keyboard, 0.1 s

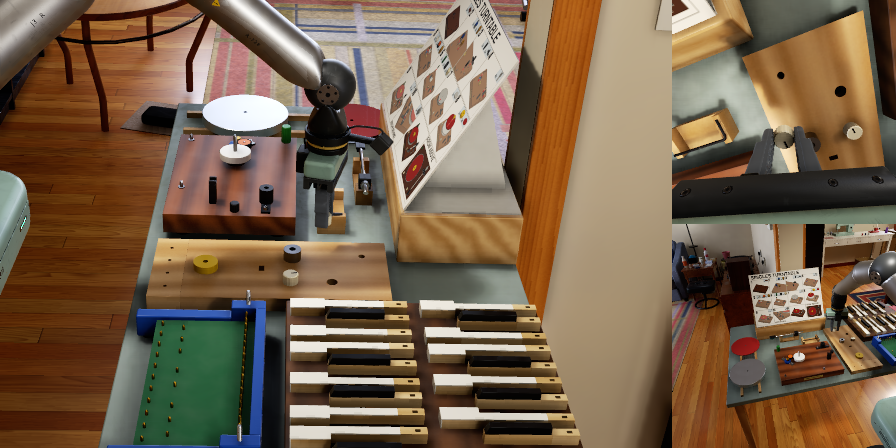R 20 823 1405, 0 100 0, -21 0 -98, 23. Base. Camera 1673, 2 51 86, 100 -5 0

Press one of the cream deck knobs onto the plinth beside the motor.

> a12 r11 w16 q8 x23
